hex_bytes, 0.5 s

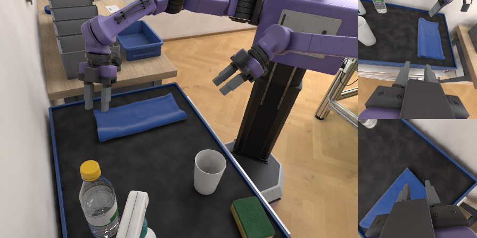R -212 497 584, -6 89 -45, -97 5 23, 41. L 159 446 651, -72 65 -25, -33 0 95, 40. Camera 1533, 4 67 74, 100 -6 0

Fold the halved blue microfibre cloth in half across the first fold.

84C78D8879C08C54179196B85DF5AF88D74B77C938
